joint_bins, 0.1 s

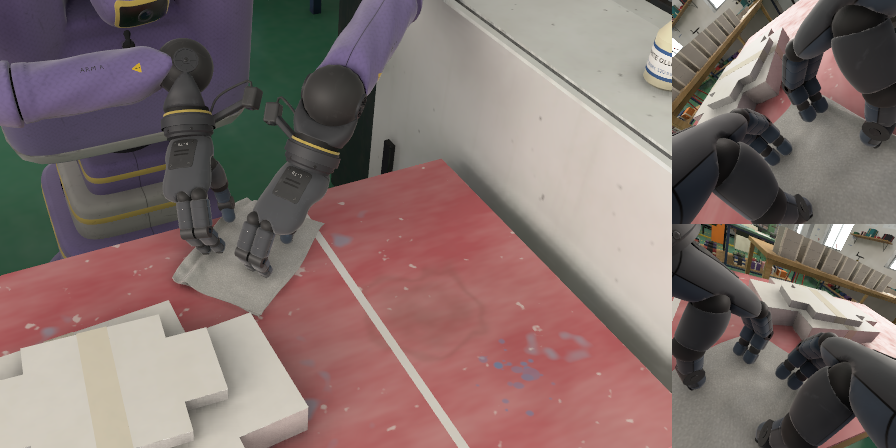R joints 86 8 -87 93 31 -99 125, 590 6 834, 24 23 -94, 77 -63 5, 47, tips 17 9 105, 26 71 107, 7 71 107. L joints 100 21 -100 70 100 -44 -10, 645 56 826, -5 0 -100, -57 82 3, 46, tips 17 -10 106, 26 -71 106, 7 -71 106. Torso joints 226. Camera 1275 -193 1451, -67 36 -65, 44 90 4

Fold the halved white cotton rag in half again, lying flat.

128 127 128 127 127 126 130 145 128 128 128 128 128 128 128 128 128 128 128 128 128 128 127 128 144 128 128 128 128 128 128 128 128 128 128
